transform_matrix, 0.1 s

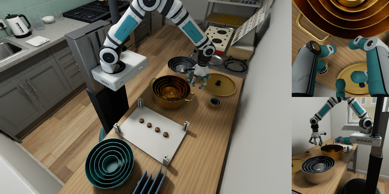R 505 309 155, -1 -4 -100, 16 99 -4, 38, tips 0 -26 147, 37 -12 147, 16 22 108, -16 22 108, -41 -12 148. Base. Camera 706 -472 835, -43 52 -74, 79 61 -3
matrix: -0.987 0.159 -0.011 0.505 0.160 0.986 -0.041 0.309 0.004 -0.042 -0.999 0.155; gripper: 0.038; thumb: 0.000 -0.026 0.147; index: 0.037 -0.012 0.147; middle: 0.016 0.022 0.108; ring: -0.016 0.022 0.108; little: -0.041 -0.012 0.148
base: 0.000 0.000 0.000

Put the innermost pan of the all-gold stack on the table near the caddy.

matrix: -0.987 0.159 -0.012 0.451 0.160 0.987 -0.030 0.294 0.007 -0.031 -0.999 0.155; middle: 0.016 0.022 0.109
